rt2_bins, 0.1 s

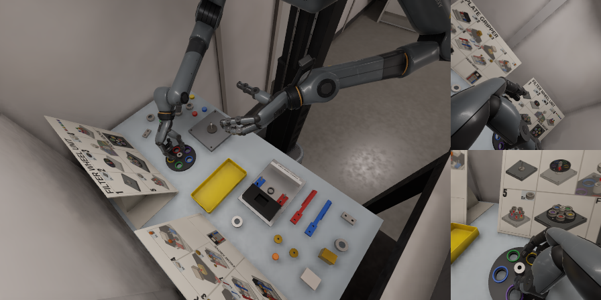R 623 -14 919, -12 54 -84, 99 6 -11, 21, tips 17 20 123, 26 72 125, 6 44 75, -13 40 67. L 471 180 1230, 44 -89 -9, -84 -45 29, 96, tips 17 13 122, 29 -106 123, 6 -107 125, -18 -107 121. Camera 718 485 1643, -29 -44 -85, -77 64 -6

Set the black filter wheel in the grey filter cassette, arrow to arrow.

0 128 129 126 128 128 128 198 128 128 128 128 128 128 128 128 128 128 128 128 128 128 128 128 128 128 0 128 128 128 128 128 128 128 128 128 128 128 128
